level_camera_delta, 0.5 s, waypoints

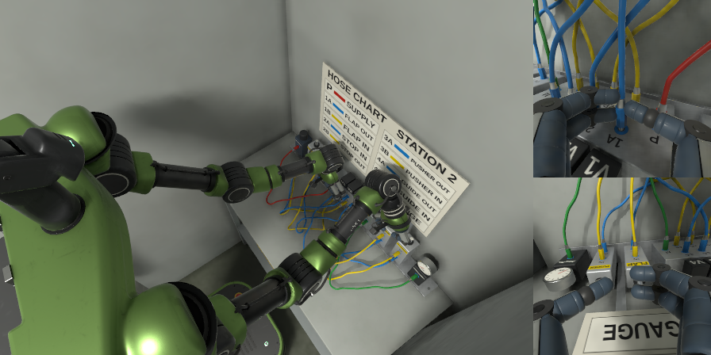R 292 1047 419, 7 100 5, -55 0 84, 18, tips 0 -18 130, 12 16 131, -12 17 131. L 153 1190 637, 28 90 -34, -44 44 78, 5, tips 0 11 127, 12 -11 130, -12 -11 130. Base. Camera 1277, -8 85 52, 100 10 0

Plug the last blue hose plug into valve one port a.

R500500500500500500499t500500500i500500500m500500500 L503499503500502500495t500485489i500513493m500514491 B500500500
